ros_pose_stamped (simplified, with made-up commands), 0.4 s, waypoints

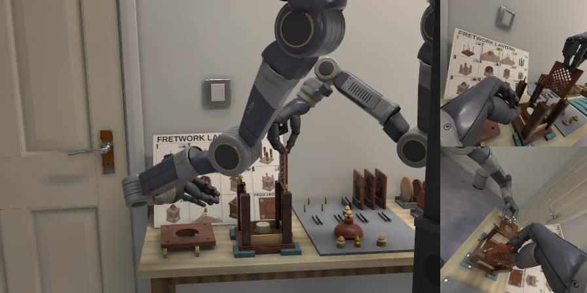R 427 -12 267, 3 3 -100, 51 86 4, 1, tips 15 38 124, 24 54 125, 6 54 125, -10 43 56, -22 41 51. L 502 167 146, -36 -79 -49, -83 51 -22, 11, tips 15 -34 124, 21 -60 126, 4 -60 125, -12 -60 122, -28 -62 109. Base. Camera -661 887 581, 82 -53 -21, -54 -84 -3
right_pose: {position: {x: 0.4273, y: -0.0120, z: 0.2666}, orientation: {x: 0.266, y: 0.964, z: 0.016, w: 0.009}}
right_gripper: {position: 0.0007}
right_thumb: {thumb_x: 0.0147, thumb_y: 0.0383, thumb_z: 0.1241}
right_index: {index_x: 0.0241, index_y: 0.0536, index_z: 0.1254}
right_middle: {middle_x: 0.0058, middle_y: 0.0544, middle_z: 0.1249}
right_ring: {ring_x: -0.0097, ring_y: 0.0431, ring_z: 0.0557}
right_little: {little_x: -0.0219, little_y: 0.0414, little_z: 0.0507}
left_pose: {position: {x: 0.5016, y: 0.1669, z: 0.1459}, orientation: {x: 0.373, y: -0.778, z: 0.326, w: 0.386}}
left_gripper: {position: 0.0109}
left_thumb: {thumb_x: 0.0151, thumb_y: -0.0337, thumb_z: 0.1243}
left_index: {index_x: 0.0210, index_y: -0.0597, index_z: 0.1258}
left_middle: {middle_x: 0.0041, middle_y: -0.0596, middle_z: 0.1251}
left_ring: {ring_x: -0.0125, ring_y: -0.0602, ring_z: 0.1218}
left_little: {little_x: -0.0278, little_y: -0.0624, little_z: 0.1094}
base: {forward: 0.0000, left: 0.0000, turn_left: 0.000}

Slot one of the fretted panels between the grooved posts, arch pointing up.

right_pose: {position: {x: 0.4270, y: -0.0116, z: 0.2587}, orientation: {x: 0.266, y: 0.964, z: 0.016, w: 0.009}}
right_gripper: {position: 0.0002}
right_thumb: {thumb_x: 0.0169, thumb_y: 0.0568, thumb_z: 0.1162}
right_index: {index_x: 0.0217, index_y: 0.0443, index_z: 0.1215}
right_middle: {middle_x: 0.0056, middle_y: 0.0460, middle_z: 0.1201}
right_ring: {ring_x: -0.0098, ring_y: 0.0433, ring_z: 0.0555}
right_little: {little_x: -0.0215, little_y: 0.0414, little_z: 0.0507}
left_pose: {position: {x: 0.5020, y: 0.1669, z: 0.1457}, orientation: {x: 0.373, y: -0.778, z: 0.325, w: 0.386}}
left_gripper: {position: 0.0105}
left_thumb: {thumb_x: 0.0152, thumb_y: -0.0338, thumb_z: 0.1243}
left_index: {index_x: 0.0210, index_y: -0.0596, index_z: 0.1258}
left_middle: {middle_x: 0.0041, middle_y: -0.0592, middle_z: 0.1256}
base: {forward: -0.0001, left: 0.0000, turn_left: 0.000}
